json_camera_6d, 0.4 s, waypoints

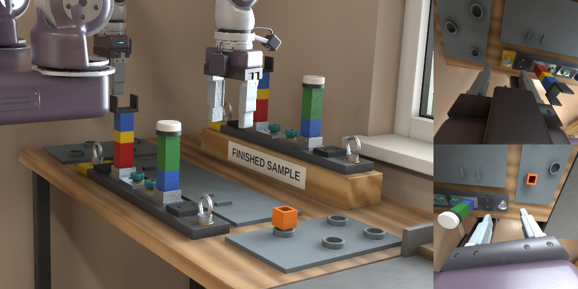R 24 -48 1284, -5 97 22, 75 18 -64, 60. L -247 -134 1690, -3 98 22, 55 20 -81, 62. Base. Camera 448, 4 -97 -22
{"right": {"position": [0.024, -0.048, 1.284], "rotation": [0.664, -0.137, 0.735, 0.746, 0.183, -0.640], "gripper": 0.060}, "left": {"position": [-0.247, -0.134, 1.690], "rotation": [0.832, -0.093, 0.546, 0.553, 0.199, -0.809], "gripper": 0.062}, "base": [0.000, 0.000, 0.000]}

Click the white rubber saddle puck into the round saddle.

{"right": {"position": [0.027, -0.045, 1.282], "rotation": [0.664, -0.135, 0.735, 0.746, 0.173, -0.643], "gripper": 0.060}, "left": {"position": [-0.248, -0.134, 1.691], "rotation": [0.832, -0.093, 0.546, 0.553, 0.201, -0.808], "gripper": 0.062}, "base": [0.000, 0.000, 0.000]}
